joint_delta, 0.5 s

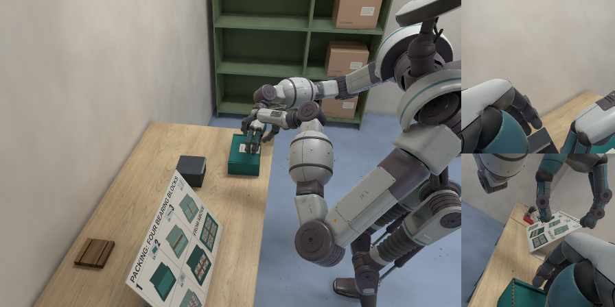R joints 39 48 -29 110 97 -56 -54, 591 -136 97, 9 40 -91, 20 89 41, 40, tips 22 27 153, 30 88 155, 6 88 154. L joints 61 28 -64 135 -6 -90 67, 580 -67 226, 44 -17 -88, -88 9 -46, 60, tips 21 -18 153, 29 -98 155, 5 -98 155. Torso joints 501. Base. Camera 493 1079 1018, 13 -78 -61, -99 -16 -1

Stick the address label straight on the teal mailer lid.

R502501493496504507494501t499499500i500499500m500500500 L501500501500501500499499t500500500i500501500m500501500 T499 B500500500
